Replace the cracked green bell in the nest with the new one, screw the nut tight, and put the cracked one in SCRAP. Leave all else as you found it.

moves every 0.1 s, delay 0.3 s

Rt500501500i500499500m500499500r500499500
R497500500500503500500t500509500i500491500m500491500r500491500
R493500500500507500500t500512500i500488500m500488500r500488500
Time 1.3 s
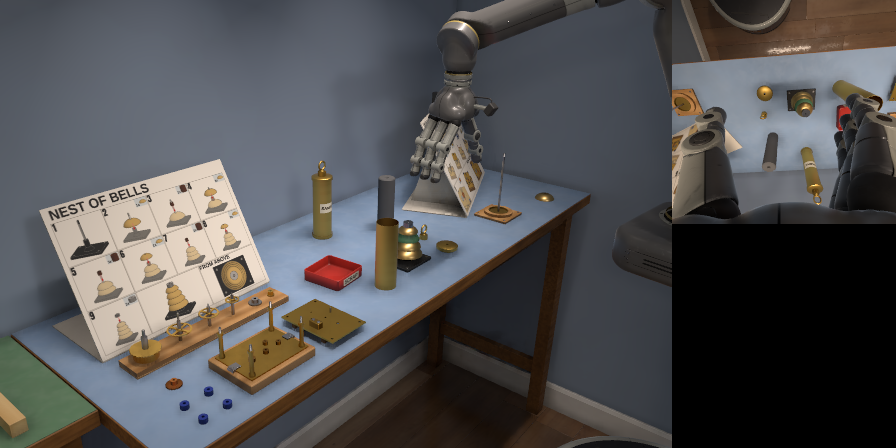C523 R565612605500600500425500434152t500408676i530590678m500590678r470590678e655513580

R485502501500514500500t500511499i500489499m500489499r500489499
R476503501500522500500t500508499i500490499m500490499r500490499
R470503502500527500500t500507500i500489500m500489500r500489500
R469503501500528500500t500506500i500488500m500488500r500488500
R475502501500523501500t500507500i500488500m500488500r500488500
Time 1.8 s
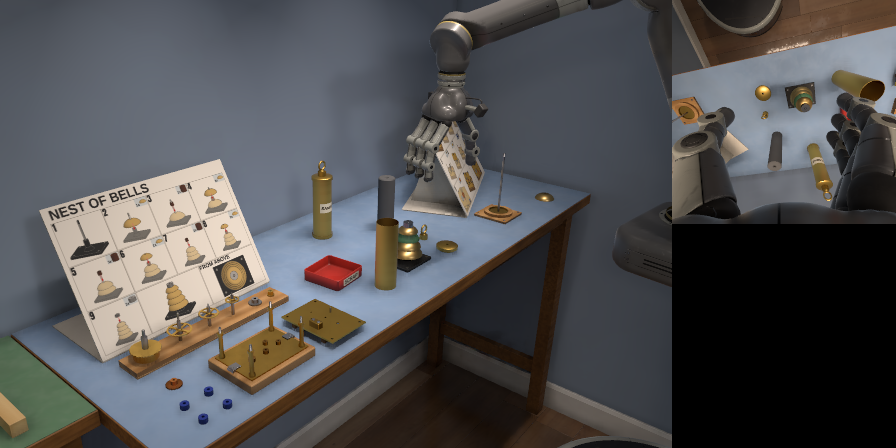C523 R556613605500600500410500457128t500422676i530573678m500573678r470573678e649516581

R484501501500515501500t500508499i500488500m500488500r500488500
R492500501500508501500t500508499i500488500m500488500r500488500
Rt500509499i500488500m500488500r500488500
Rt500510500i500488500m500488500r500488500
Rt500510500i500488500m500488500r500488500
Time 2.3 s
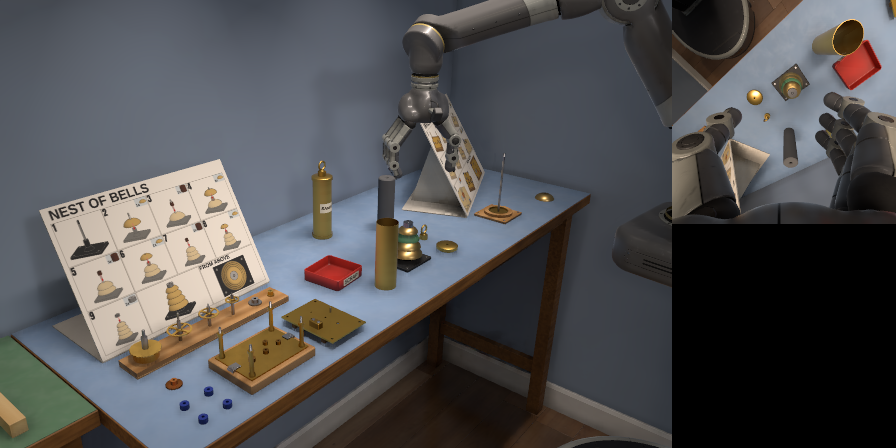C523 R546613606500600500401500487101t500432676i530556678m500556678r470556678e639521583

Rt500511500i500488500m500488500r500488500
Rt500511500i500488500m500488500r500488500
Rt500511500i500488500m500488500r500488500
Rt500512500i500489500m500489500r500489500
Rt500512500i500495500m500495500r500495500
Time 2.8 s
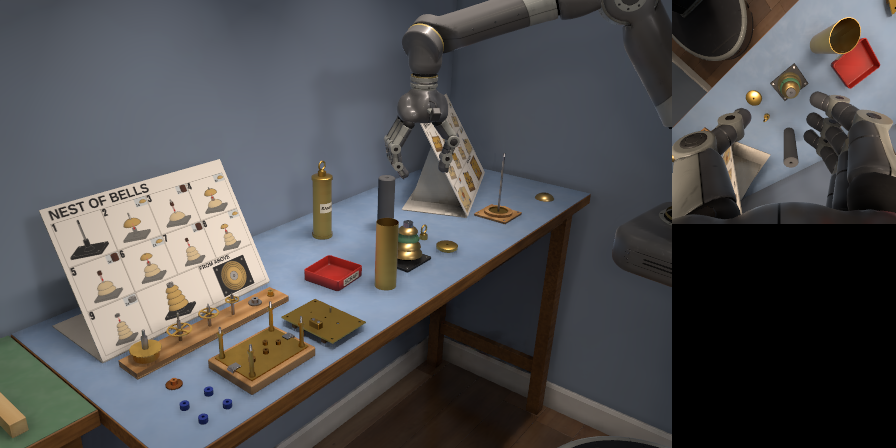C523 R546613606500600500401500487069t500446676i530538678m500538678r470538678e640521583

Rt500512500i500496500m500496500r500496500
Rt500512500
Rt500512500
Rt500505499i500496499m500496499r500496499
Rt500502500i500499500m500499500r500499500
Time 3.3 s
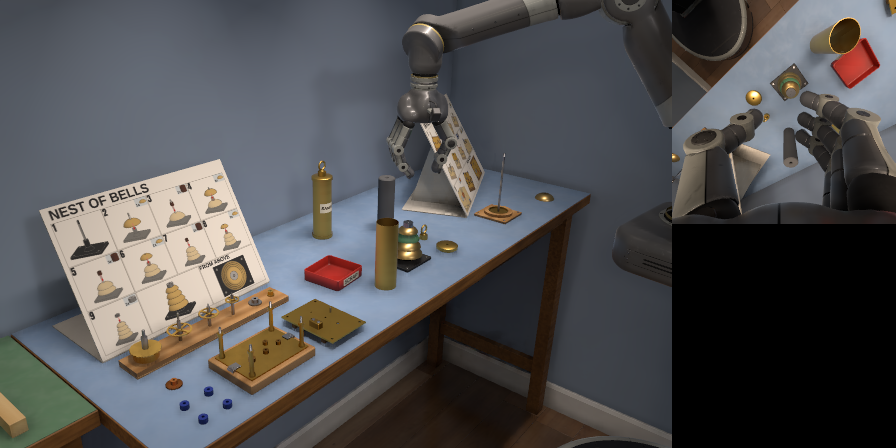C523 R546613606500600500401500487042t500462676i530528678m500528678r470528678e640521583

R499500500500503500500t500504499i500498500m500498500r500498500
R497502500500509500500t500511497i500495499m500495499r500495499
R493507501501518500500t500501500i500501500m500501500r500501500
R490514502501530500500t500499501
R490522501500538500500
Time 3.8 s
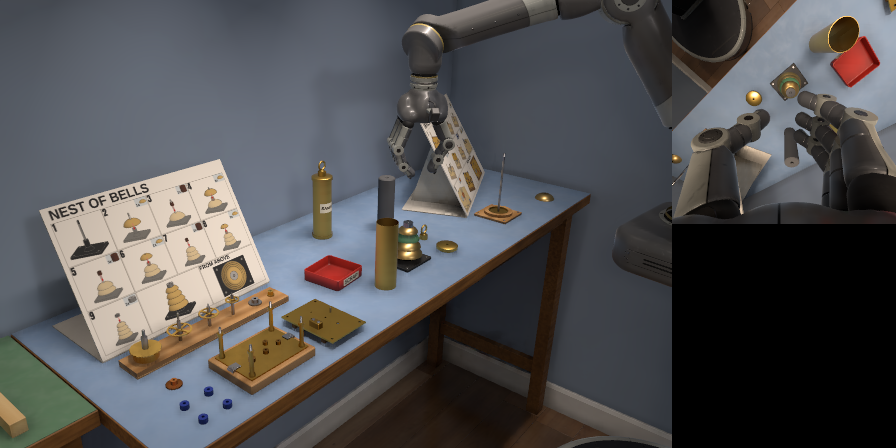C523 R545614606500600500400500497027t500473674i530524677m500524677r470524677e639521583

R494531501500541500500
R498533501500537500500
R500526500500526500500
R500516500500516501500
R500506500500507501500
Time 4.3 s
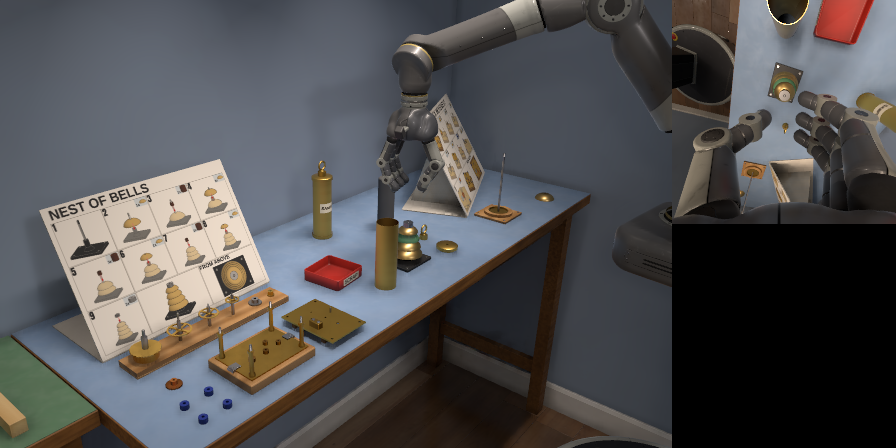C523 R542629607501600500421501561032t500471676i530527678m500527678r470526678e631526582

hold
hold
R500500500500505500500
R500500500500512500500
R500500500500522500500
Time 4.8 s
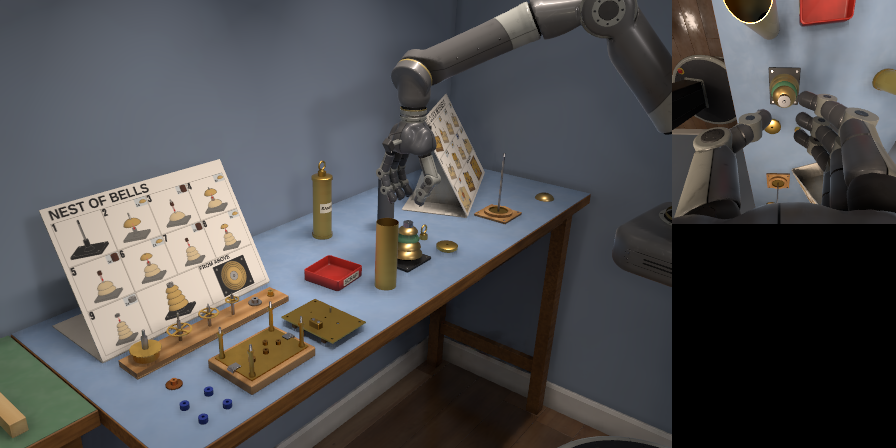C523 R542631607500600500427500569032t500471676i530527678m500527678r470526678e630527582

R500500500500531500500
R500500500501537500500
R501500500501540500500
R501499500500540500500
R500499500500539501500
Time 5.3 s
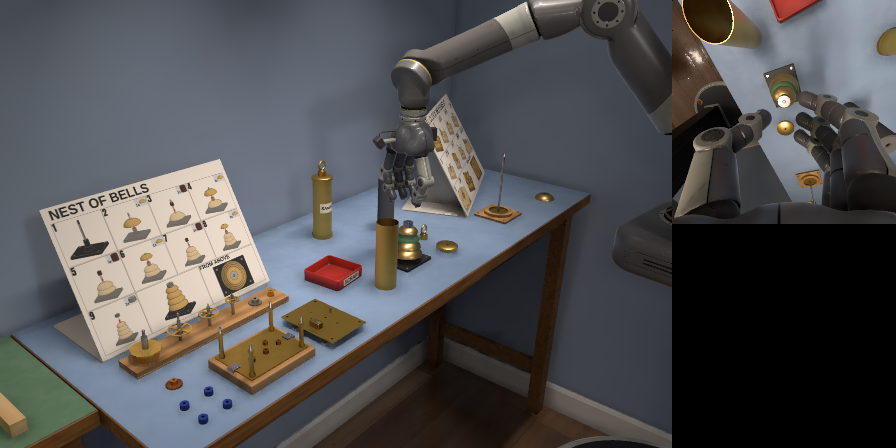C523 R541632607501600500475500597032t500471676i530527678m500527678r470527678e629527578

R500500500500535500500
R500503500500529500500
R500512500500519500500
R500522500500510500500
R500529500
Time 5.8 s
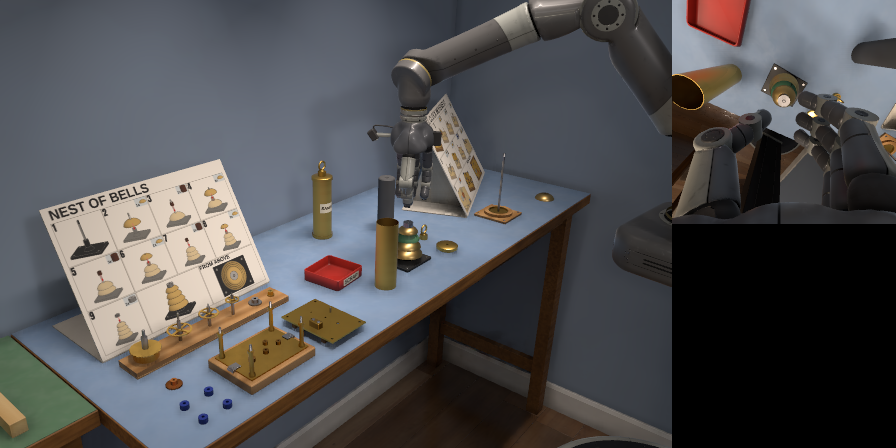C523 R542632607500600500536500593032t500471676i530527678m500527678r470527678e627527574

R500530500
R500524500
R501517500t500504500i500497500m500497500r500497500
R501508500t500512500i500489500m500489500r500489500
R500502500i500489500m500489500r500489500
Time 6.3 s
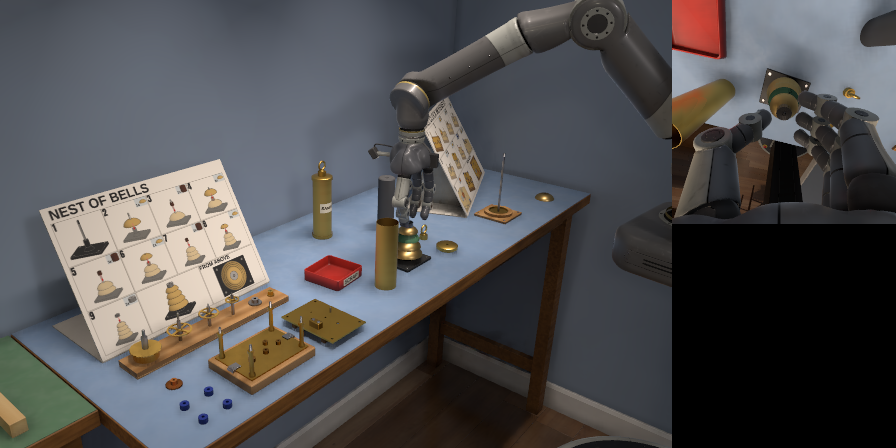C523 R541646607501600500545500590032t500471676i530527678m500527678r470527678e623531575

Rt500503499i500499500m500499500r500499500
Rt500506498i500498499m500496499r500498499
R500501500i500498499m500496499r500498499
hold
hold
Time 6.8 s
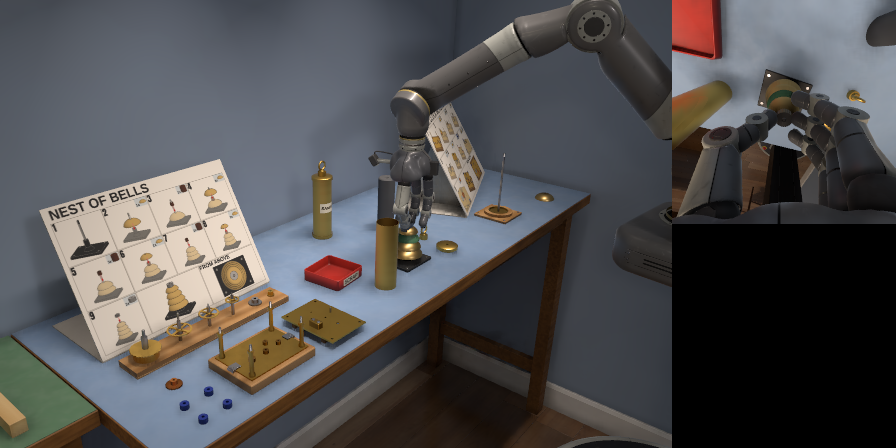C523 R541648607500600500544500590018t500479675i530519678m500520678r470519678e622532575

R500501500500497500500
R500502501500485500500
R501502501500472500500
R500501500500459500500
R500502501500450500500t500504499
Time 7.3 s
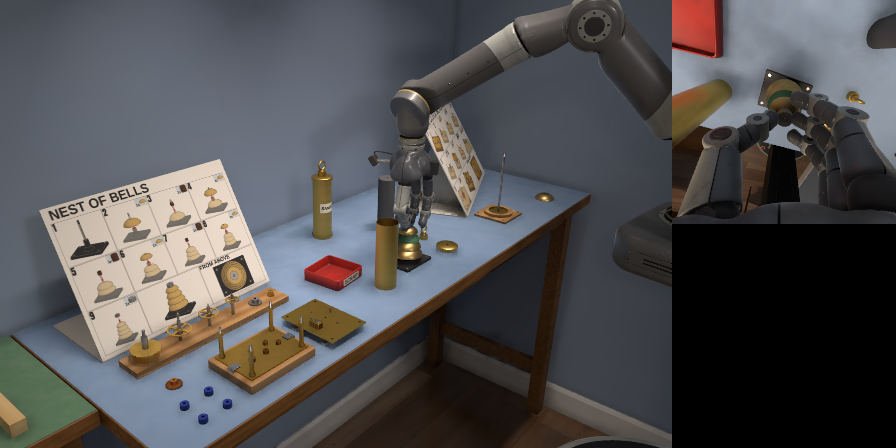C523 R542648606500600500535499594014t500481675i530516677m500519678r470516677e622531575

R500502501500447500500t500504499
R500502501499446500500
R500501501499446500500
R500501501500446500500
R500502500500447500500t500505498i500499500m500496499r500499500
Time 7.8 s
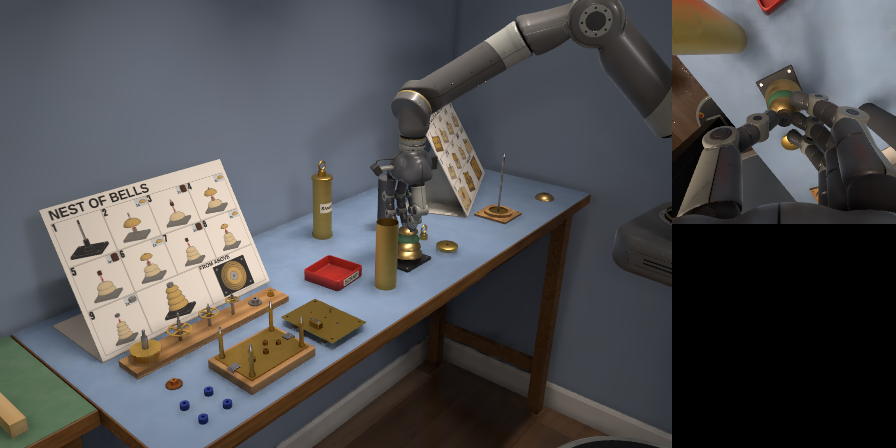C523 R542648606500600500437500578015t500481675i530516677m500519678r470516677e625531582

R500502501500448499500t500506498
R500501501500455499500
R499502500499466500500i500499500r500499500
R499502500499481500500t500502499i500500499m500498499r500500499
R499501500500494500500t500499500i500501500m500500499r500501500
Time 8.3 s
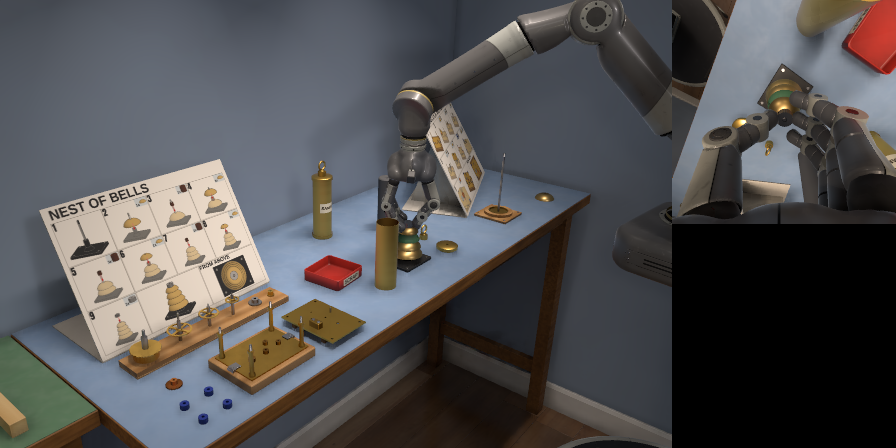C523 R542648607500600501400500496017t500480675i530515677m500521679r470515677e627532590

Rt500498500i500503500m500501500r500503500
Rt500497500i500505501m500503500r500505501
Rt500496499i500506500m500504500r500506500
Rt500493500i500508501m500505500r500508501
R500500500i500507501r500507501
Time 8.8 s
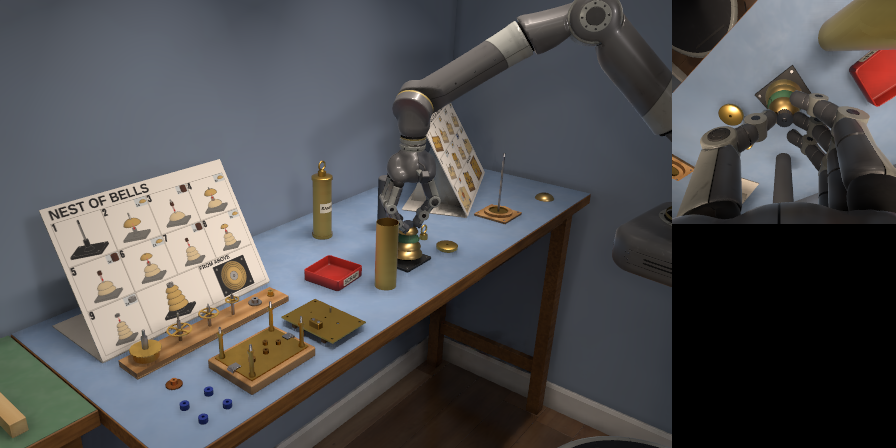C523 R542648607500600500401500485022t500477676i530517677m500522678r470517677e628532591

Rt500496501i500505501r500505501
hold
hold
Ri500501500r500501500
hold
hold
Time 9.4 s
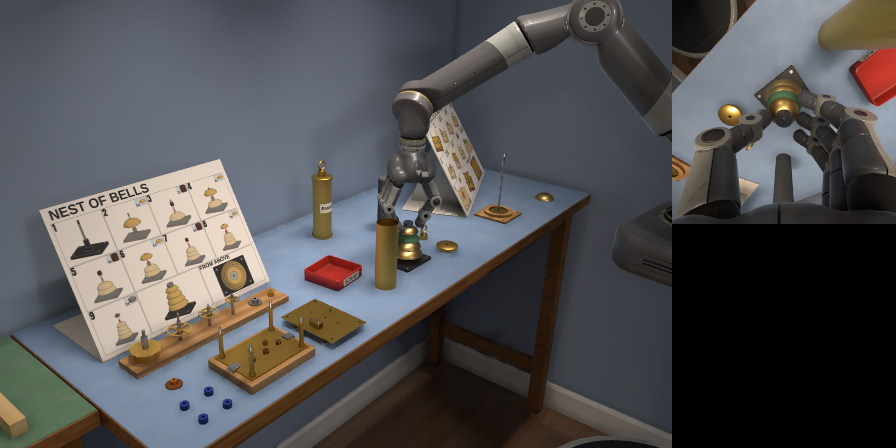C523 R542648607500600500401500485033t500471676i530527678m500527678r470527678e627532591

R498500500t500492500i500508500m500508500r500508500
R495499499t500484500i500517500m500516500r500517500
R490499499t500477500i500523500m500523500r500523500
R487499498t500473500i500526500m500526500r500526500
R485499498t500475500i500524500m500524500r500524500
R483498498m500516499
R484498498
R485499499t500496499
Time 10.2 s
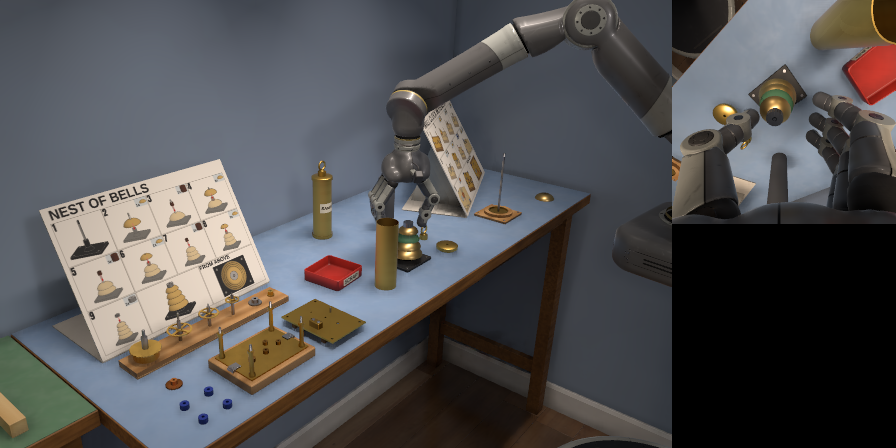C523 R537648606500600500401500485085t500445677i530554679m500554679r470554679e624535591

R482499507
R479499514
R474499506
R473500491t500505501
R485500477t500505501
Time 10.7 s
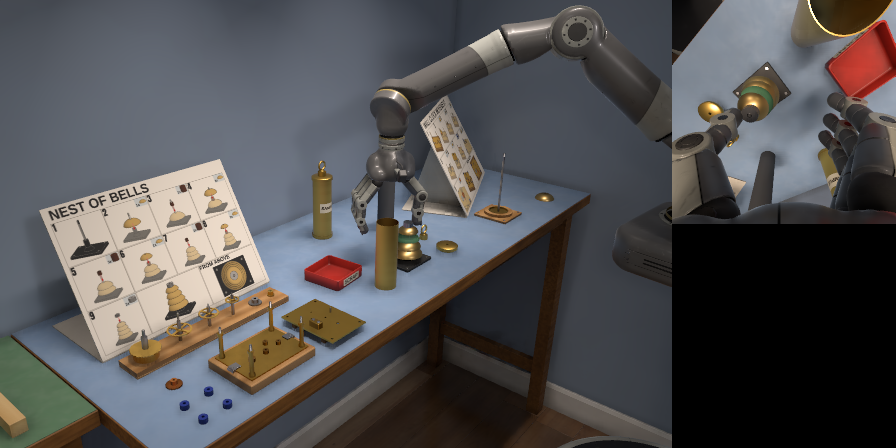C523 R528647608500600500401500485115t500428675i530565678m500566678r470565678e617543592

R500501470t500505501
R517500477t500501500
R526499493t500499500
R524499510t500498500
R516500523t500496500
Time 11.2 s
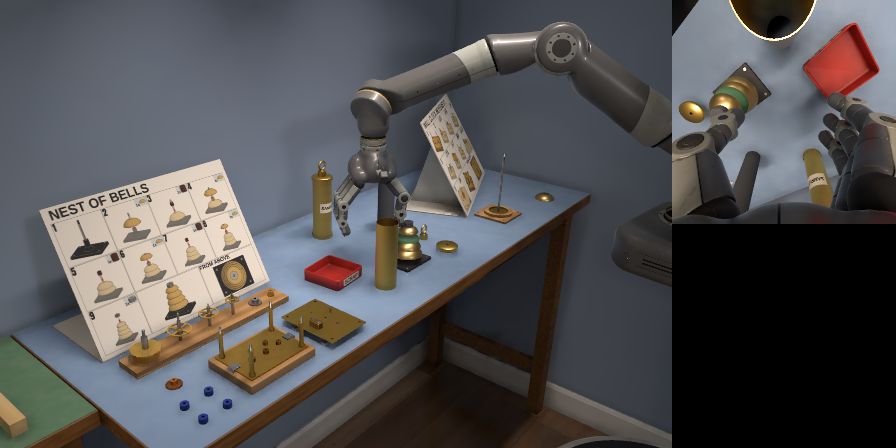C523 R521647600500600500401500484108t500434676i530565678m500566678r470565678e614544588

R499500530
R483499528
R473500509
R473501490t500506500
R485500477
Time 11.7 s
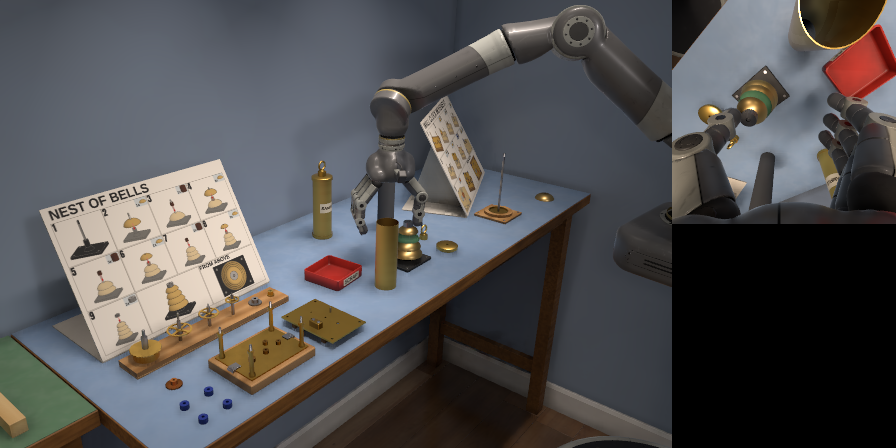C523 R526646609500600500401500486115t500427675i530565678m500566678r470565678e617542592

R500501470t500505500
R516501476
R526499492t500499500
R524499510t500498500
R516499523t500496500
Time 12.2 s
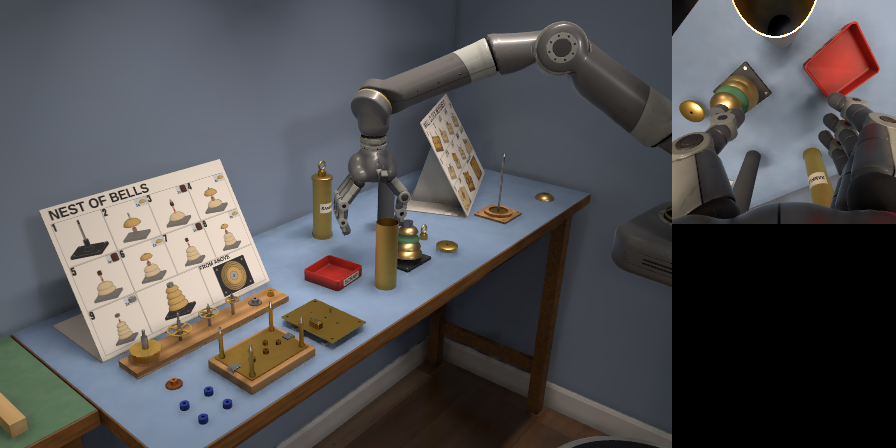C523 R521647600500600500401500484108t500434676i530565678m500566678r470565678e614544587

R499499529
R483500527t500500501
R473501509t500504501
R472501491t500505501
R484500477t500506501
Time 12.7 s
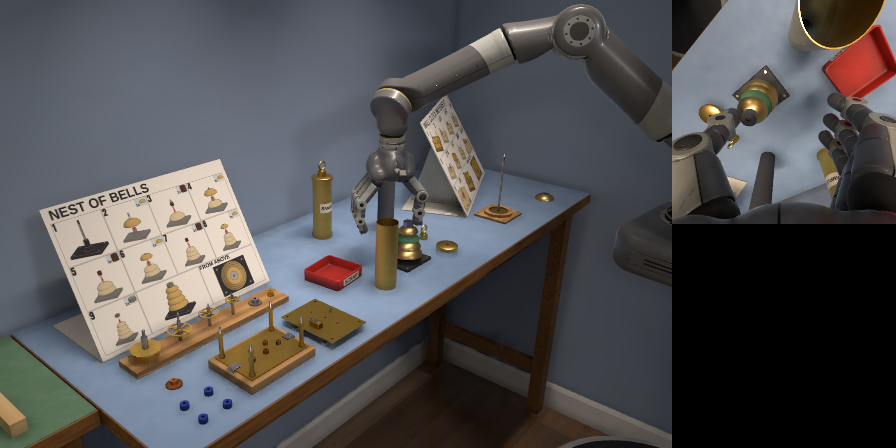C523 R528646607499600500401500486115t500427675i530565678m500566678r470565678e617542591

R500501470t500505501
R516501474t500502500
R525499491
R524499510t500498499
R517499522t500496499
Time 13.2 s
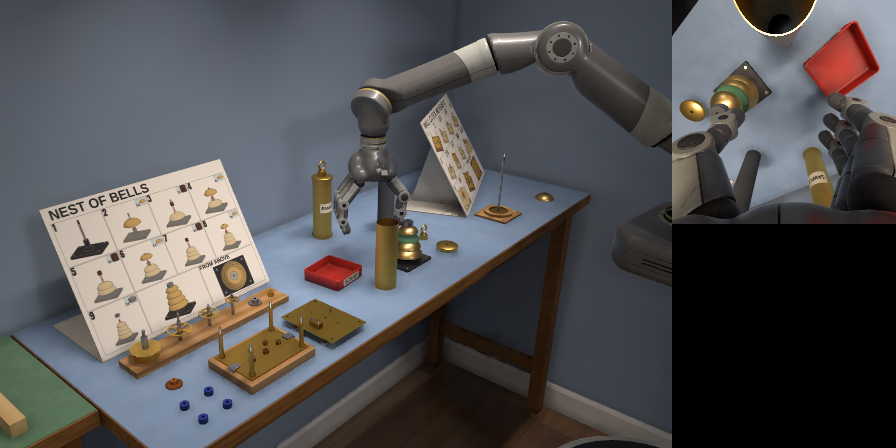C523 R521647600500600500401500484108t500435677i530565678m500566678r470565678e614543587

R508499520
Rt500499500
hold
hold
R490501510
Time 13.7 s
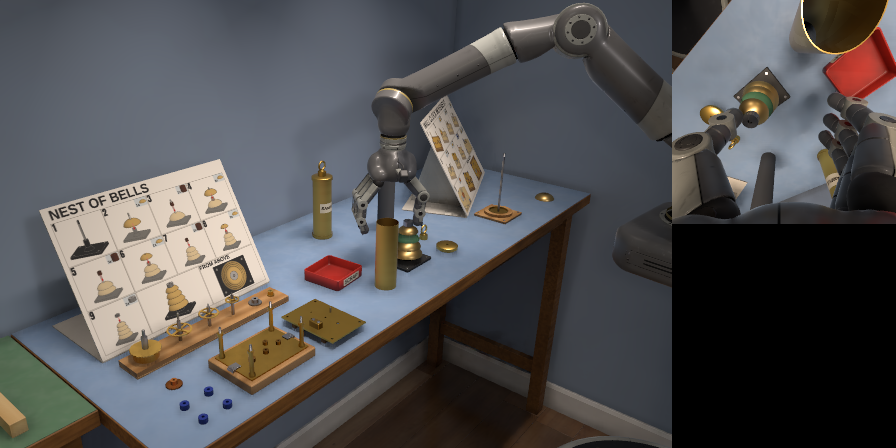C523 R530646605499600500401499486112t500431675i530565678m500566678r470565678e620538590

R481501518t500502501
R473501508t500505501
R473500491
R485499476t500506501
R500500470t500505500
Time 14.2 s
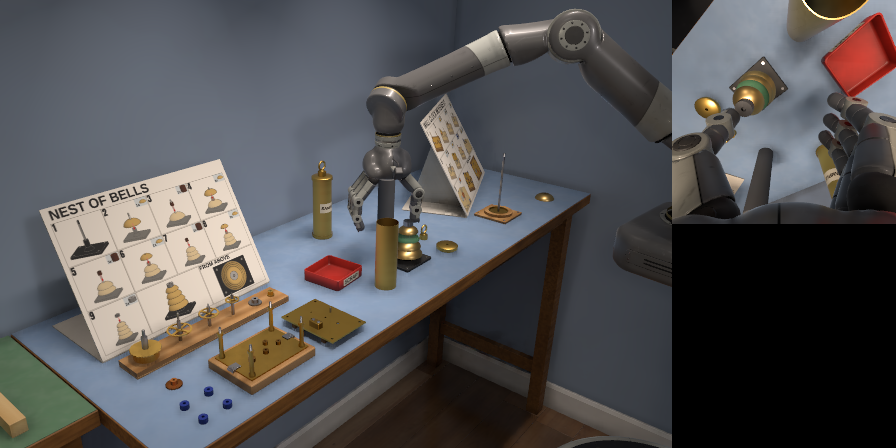C523 R525646609500600500401500485115t500428675i530565678m500566678r470565678e615545591

R516500477t500501500
R525498493t500499500
R524499510t500497500
R516500523
R499500530t500496499
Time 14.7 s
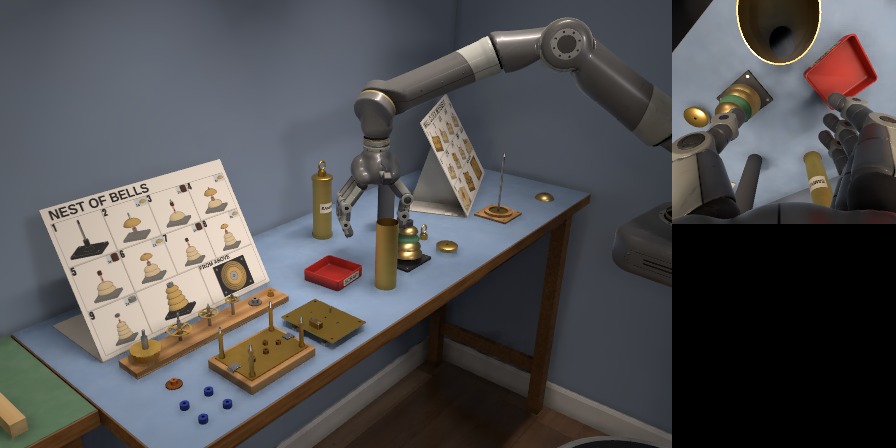C523 R524646599500600501401500485107t500435676i530565678m500566678r470565678e617541587

R483500528
R473500509
R473500490t500505501
R485500477
R500501471t500503501
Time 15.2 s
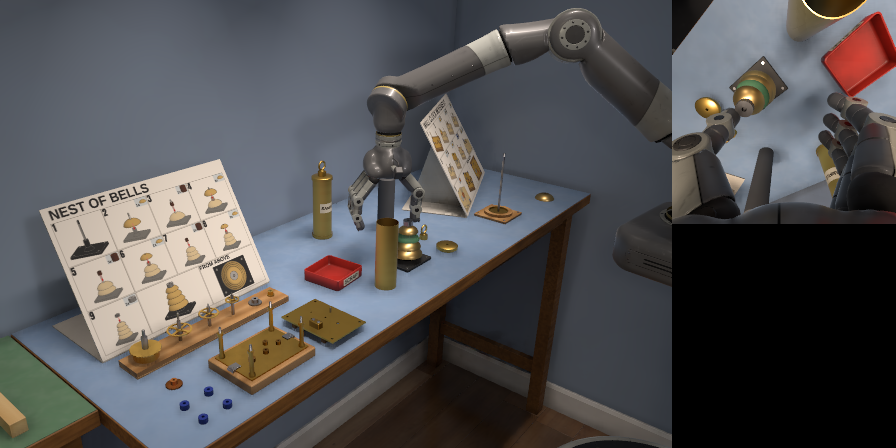C523 R525646609500600500401500486114t500429675i530565678m500566678r470565678e615544591

R516499478
R525498492t500499500e519479502
R523499510e517485509
R518500522t500502500i500496500m500495500r500496500
R515501521i500489500m500488500r500489500
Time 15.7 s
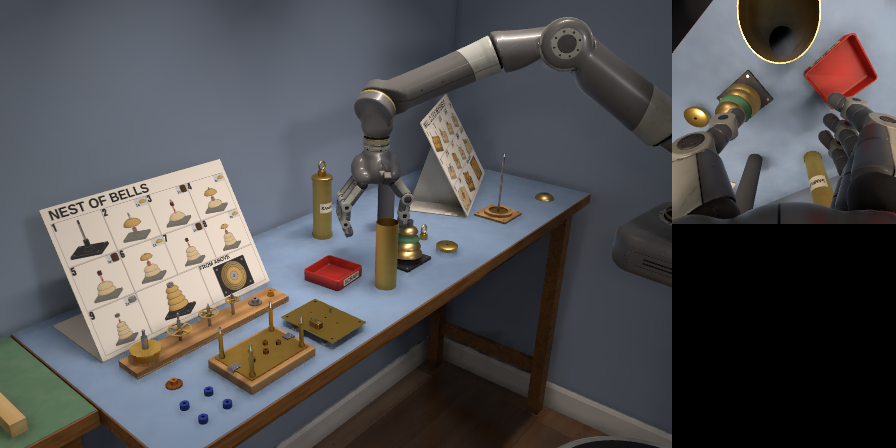C523 R524646599500600501401500485108t500434676i530565678m500566678r470565678e617541588

R515501511t500501500i500488500m500488500r500488500
R518501504i500488500m500488500r500488500
R521501503i500488500m500488500r500488500
R519501504i500488500m500488500r500488500
R514501503i500488500m500488500r500488500
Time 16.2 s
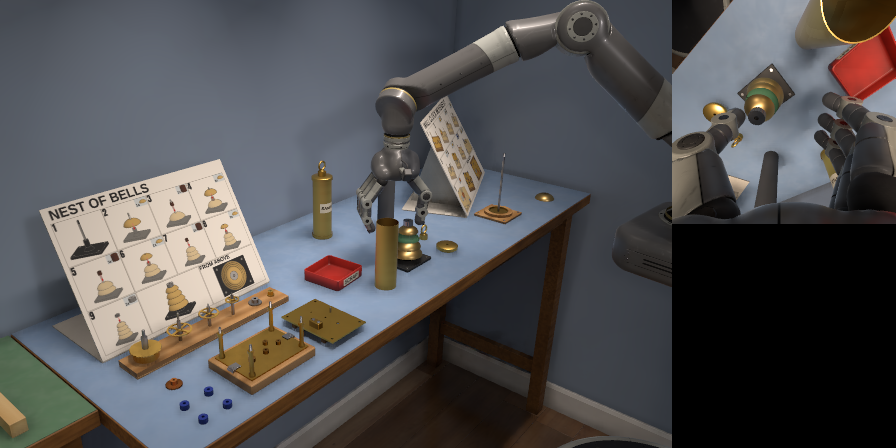C523 R534646605499600500401499485097t500434676i530555678m500555678r470555678e624535591

R507500501i500488500m500488500r500488500
Ri500488500m500488500r500488500
Rt500509500i500499500m500499500r500499500
R500501500t500518500i500498499m500498499r500498499
Rt500511500i500494500m500495500r500494500
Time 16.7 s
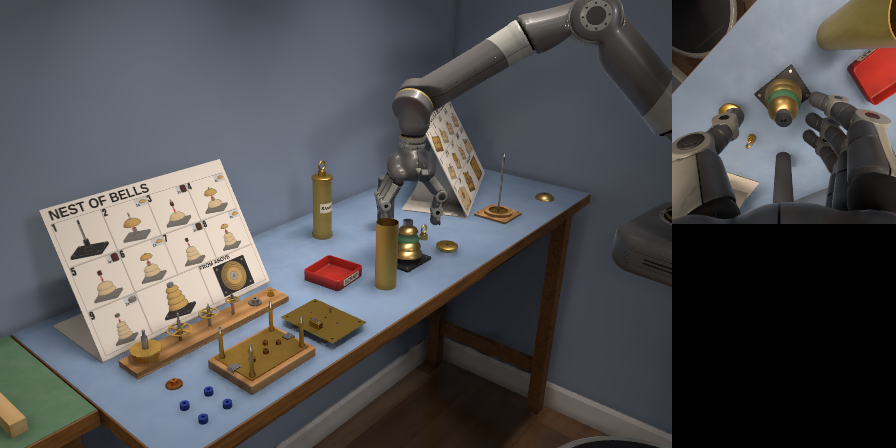C523 R541647607499600500401499485081t500433676i530537678m500537678r470537678e628532591

Rt500513500i500495500m500495500r500495500
Rt500512499i500495500m500496500r500495500
Rt500512500i500497500m500496500r500497500
Rt500512500
Rt500512500
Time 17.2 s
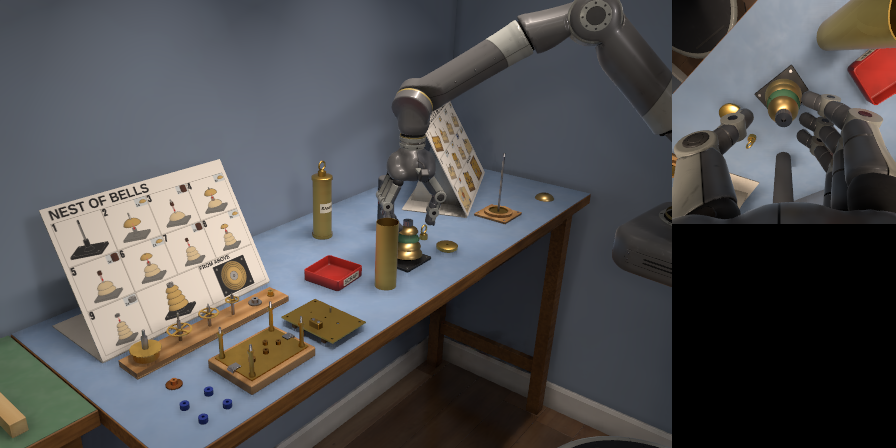C523 R541647607500600500401500485058t500448676i530530678m500530678r470530678e628532591

Rt500512500
Rt500505499i500497500m500497500r500497500
Rt500512496i500493498m500493498r500493498
Rt500502500i500499500m500501500r500499500
Rt500508498i500498499m500498499r500498499
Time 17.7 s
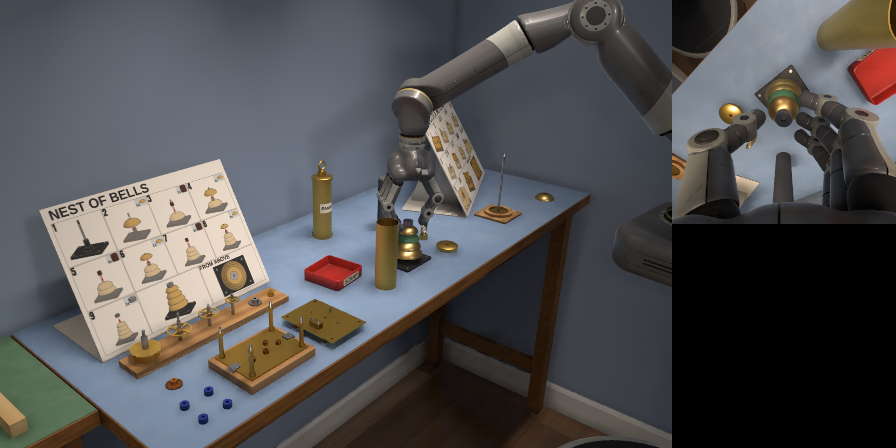C523 R541647607500600500401500485038t500466676i530527678m500527678r470527678e628532591

Rt500499502i500499501m500499501r500499501
Rt500508501i500497501r500497501
R500500500500497500500i500497501m500497501r500497501
R500500500500487500500t500504500i500496500m500496500r500496500
R500500500500475500500i500499500m500500501r500499500
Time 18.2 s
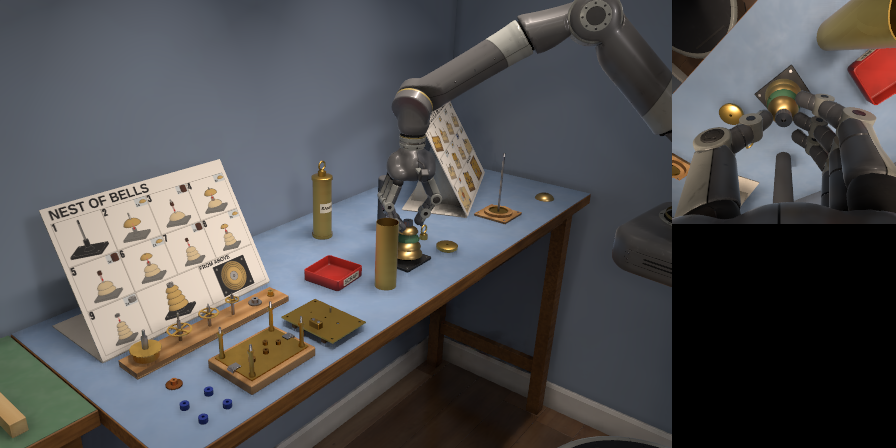C523 R541647607500600500401500485027t500473675i530522678m500523678r470522678e628532591

R500499500500462500500t500506498i500496499m500497499r500496499
R501499500500454500500t500513496i500494498m500494498r500494498
R500500500500458500500t500516494i500492497m500492497r500492497
R499500500500468500500t500512495i500495498r500495498
R499496499500482500500t500510496i500496499m500490497r500496499
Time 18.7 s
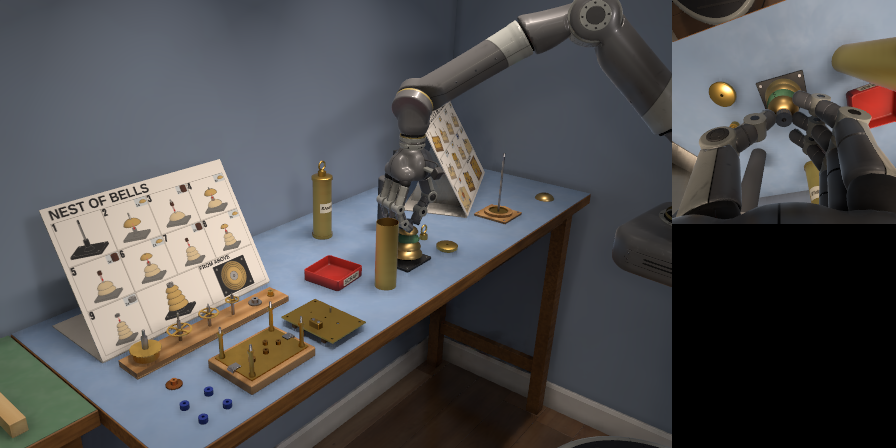C523 R542647607500600500430500429017t500480675i530516677m500521678r470516677e629533595

R499492498t500508497i500499500m500490497r500499500
R499488499t500506498
R500487499t500505499i500501501m500492498r500501501
R500491500t500504499i500502501r500502501
Rt500503499m500493498
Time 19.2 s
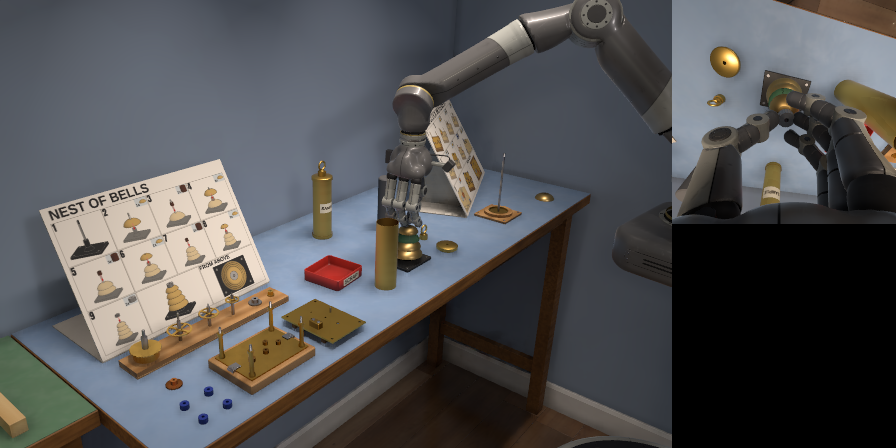C523 R541644606500600500448500415017t500482674i530512675m500522678r470512675e631532597

Rt500502500
Rt500501500i500502501r500502501
R500499500t500501500m500494498
R499493496500497500500t500501500i500502501m500495499r500502501
R497485489500494500500t500501500i500502501r500502501
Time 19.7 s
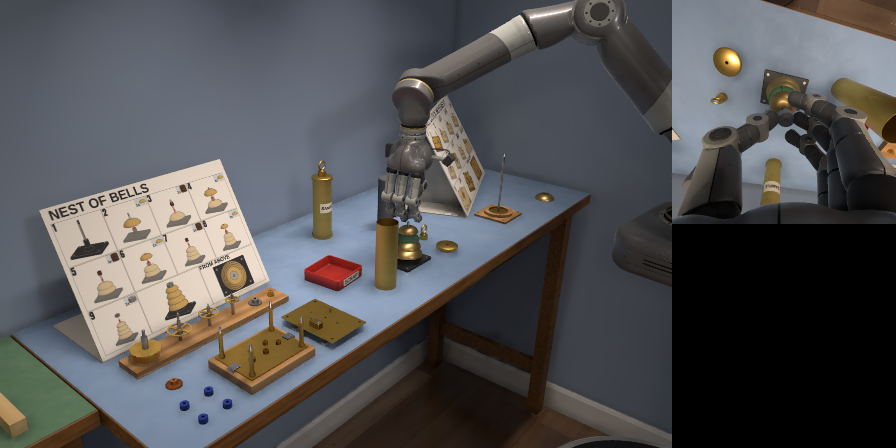C523 R541642606500600500448500415018t500480675i530513677m500522679r470513677e631532596

R493472478500489500500t500501500m500496499
R490463468500484500500t500500499
R487467458500479499500t500500499i500501500m500497499r500501500
R485478451500475499500
R482490446500472500500t500502500m500496499
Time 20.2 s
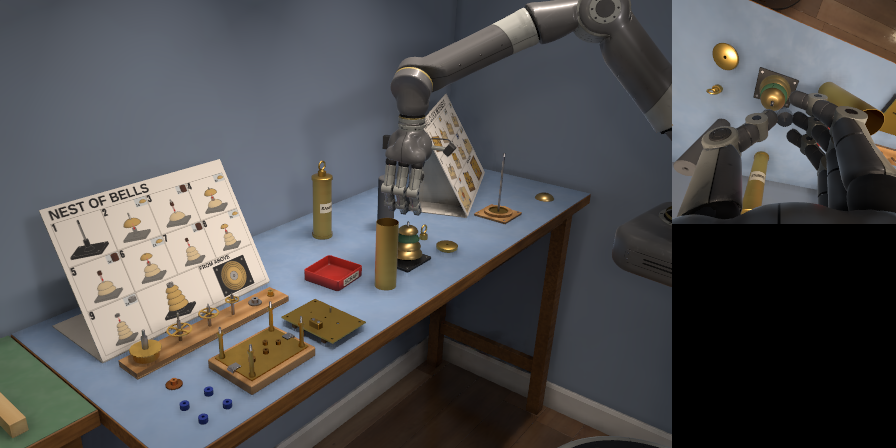C523 R538630597499600500463500407019t500479676i530516678m500521679r470516678e632529592

R482498446500471500500t500504500i500499500r500499500
R483503446500472499500t500506498i500498499m500495498r500498499
R483507446500472500500t500505498
R485521452500475501500t500503499i500499500m500495499r500499500
R488536461499480500500t500502500i500500501m500496499r500500501
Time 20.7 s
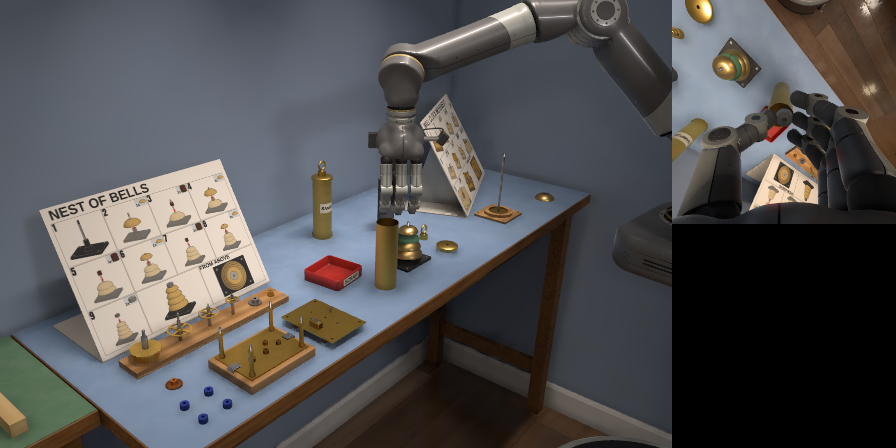C523 R529625568501600500515500401018t500479676i530516678m500521678r470516678e624533584

R492548476499488500500
R495556489500494501500t500501500i500501500r500501500
R499557496500497501500
R500554497
R500544498499499501500t500501500i500501500r500501500
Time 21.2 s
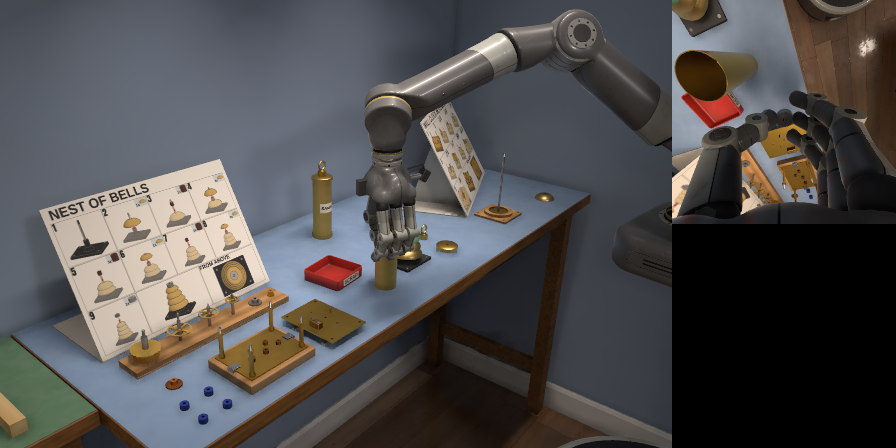C523 R523646550501600500546500411019t500479676i530515678m500521679r470515678e611544579

R500532500m500497499
R501521502
R501515501t500501499
R500508500t500501500m500499500
Rt500499500m500501500
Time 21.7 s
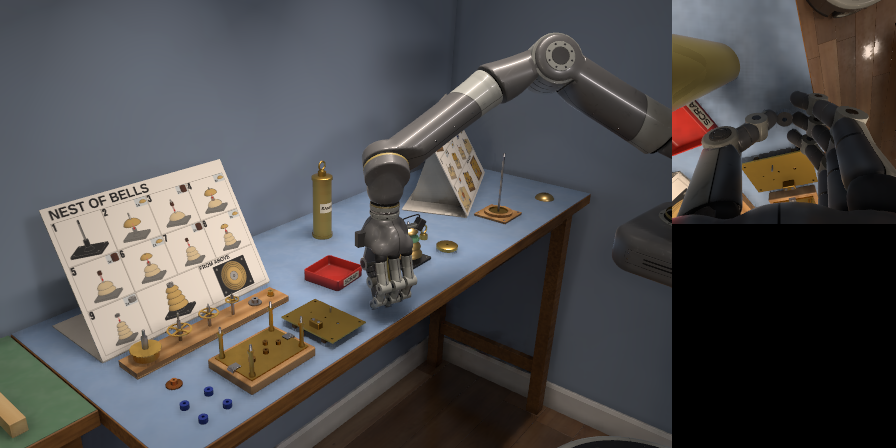C523 R523668549501600500548499412019t500478676i530516678m500521679r470516678e605554580

Rt500498500i500502500m500502500r500502500
Rt500496500i500504500m500503500r500504500
Rt500495500i500505500m500504500r500505500
Rt500491500i500509500m500506500r500509500
Rt500492499m500504499
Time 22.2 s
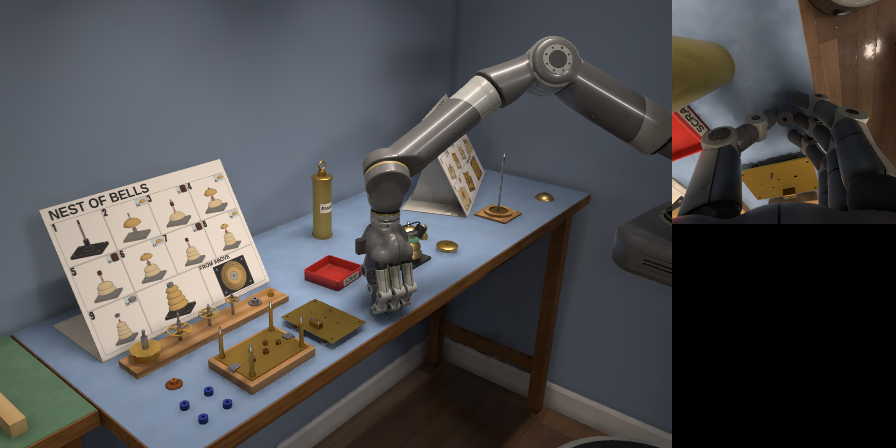C523 R523670549500600500548500412023t500477676i530518678m500523679r470518678e605554580

hold
Rt500499500
R500499500t500501500i500501500r500501500
R500493500
R500486500
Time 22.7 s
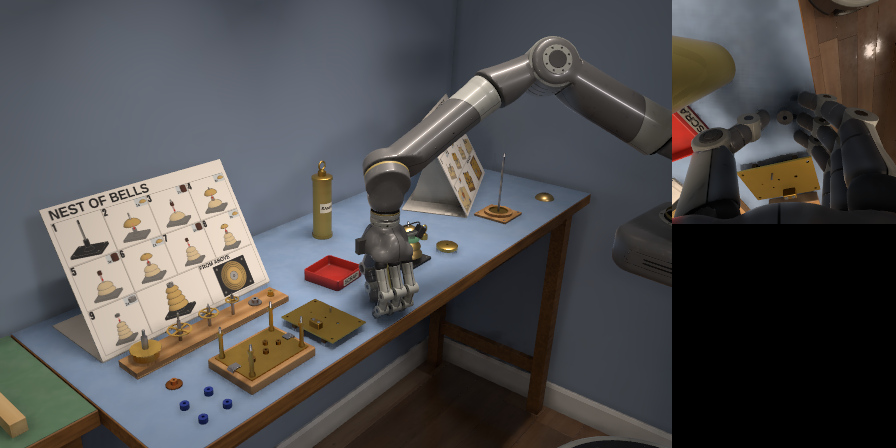C523 R523670549500600500548499412036t500468675i530527678m500528678r470527678e605554580

R501474501t500501500m500499500
R501465501
R500469500
R500479499e504494501
R500490500
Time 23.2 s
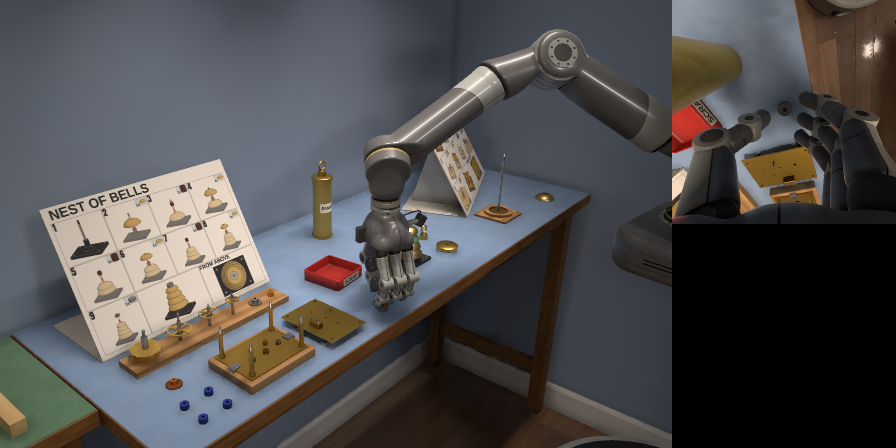C523 R523659549500600499548500412034t500470676i530527678m500528678r470527678e608549580

R500497501
R500500500
hold
Ri500501500m500501500r500501500
Rt500493504i500512503m500508503r500512503
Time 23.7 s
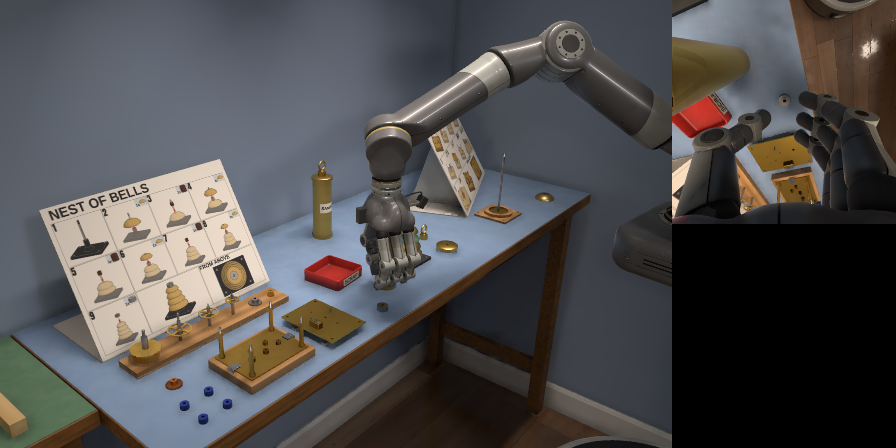C523 R523653549500600500548499412034t500470676i530527678m500527678r470527678e609547581

Rt500476507i500537505m500527506r500537505
Rt500454505i500570495m500542504r500570495
Rt500449498i500578479m500552497r500578479
Rt500459493i500557475m500538494r500557475
Rt500477494i500529482r500529482
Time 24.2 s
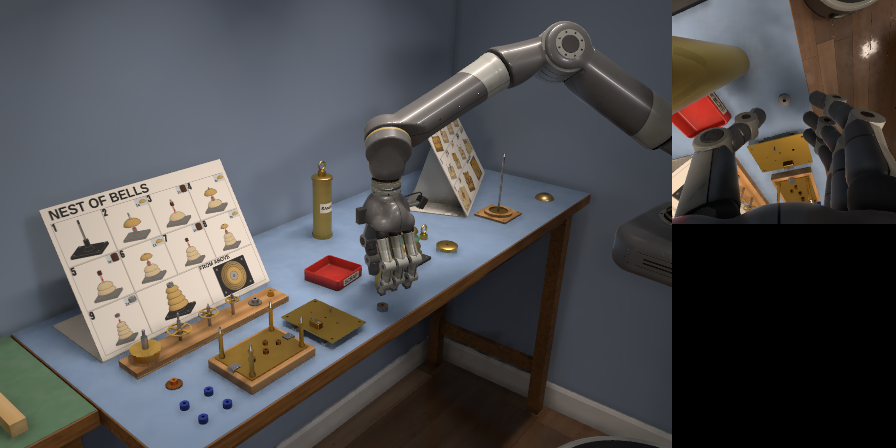C523 R523653549500600500548499412098t500440683i530580681m500561684r470580681e609547580

Rt500489496i500513491r500513491
Rt500495498i500505496
R500499500t500501499m500497500
R500492501t500510499m500488500
R501483503t500511500m500488500
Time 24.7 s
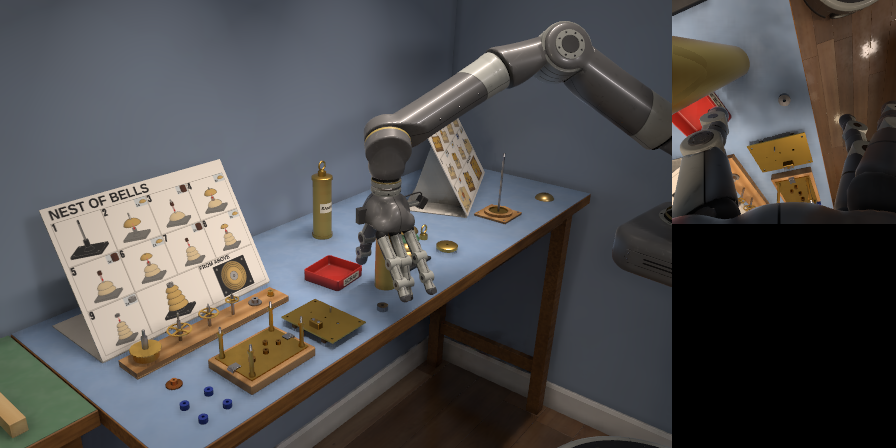C523 R523653549500600500548499412152t500409677i530625657m500590678r470625657e609547580

R502467505t500510499m500489499
R503455508t500508499m500489499
R506452517t500507500m500489500
R510458528t500506500m500488500
R513472540t500507500m500487500
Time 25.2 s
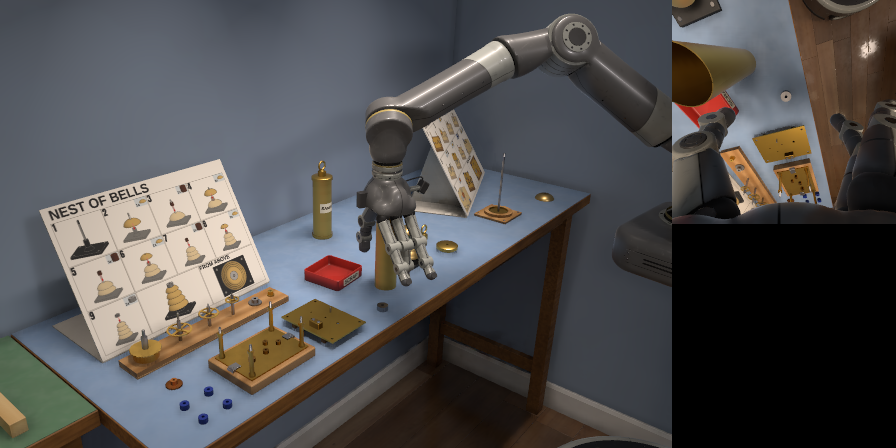C523 R524640551500600500548500412127t500423676i530620661m500573678r470624658e614542580

R516488549t500507499m500488500
R517501553t500508499m500488500
R517510553501500500500t500509500m500488498
R517518550t500509500m500488493
R516524547t500510500m500489489
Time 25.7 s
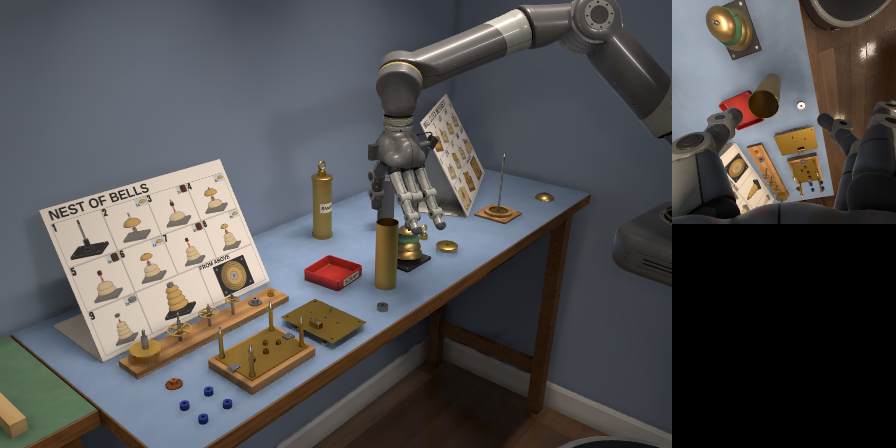C523 R531628574500600499548500412098t500433676i530620661m500554678r470624658e625533589

R515526546t500510500m500494493
R514525543t500510500m500498496
R511518532t500509498
R508512521t500512491m500498496
R504506510t500512486
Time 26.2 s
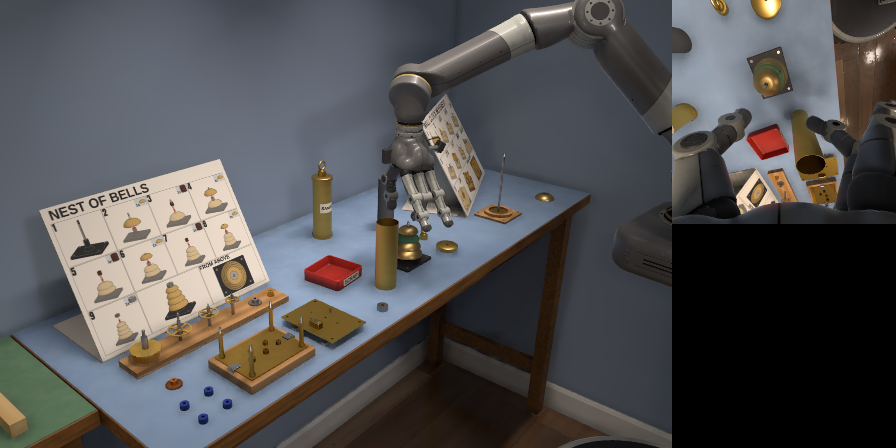C523 R540640600500600500548500412070t500446676i530620661m500539668r470624658e631533600

Rt500509496i500504496m500493496r500500499
Rt500499501i500505496m500500499r500501499
Rt500501497m500501500
Rt500504497i500504496m500496499r500503498
Rt500509498i500499501m500486496r500499501
